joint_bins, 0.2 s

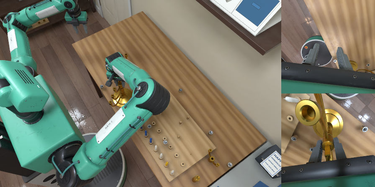R joints 122 2 -118 105 -61 60 45, 456 77 168, 0 0 -100, -66 75 0, 27. L joints 91 80 -68 116 101 -111 90, 446 451 283, 0 0 -100, 80 -60 0, 44. Torso joints 629. Base. Camera 226 -487 1146, 26 40 -88, 81 -58 -3

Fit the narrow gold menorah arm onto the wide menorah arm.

127 127 127 128 126 126 129 43 128 128 128 128 128 128 128 102 128 128 128 128
